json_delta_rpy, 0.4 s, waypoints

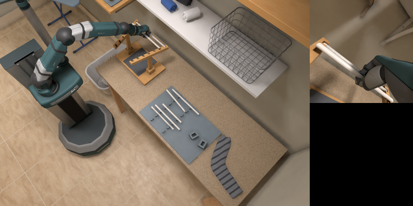R 172 726 251, 5 18 -98, 15 97 19, 0, tips 15 42 123, 21 51 125, 4 50 124. Base. Camera 1062 83 1531, -33 25 -91, 66 76 -3

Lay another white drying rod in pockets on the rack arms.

{"arm": {"position": {"x": 0.5, "y": -0.1, "z": -6.0}, "rotation": {"roll": 0.2, "pitch": -0.4, "yaw": 0.0}, "thumb": {"thumb_x": 1.8, "thumb_y": 7.3, "thumb_z": -2.4}, "index": {"index_x": -0.5, "index_y": -5.1, "index_z": -2.0}, "middle": {"middle_x": 0.1, "middle_y": -1.7, "middle_z": -0.9}}, "base": {"forward": -0.2, "left": 0.0, "turn_left": 0.0}}
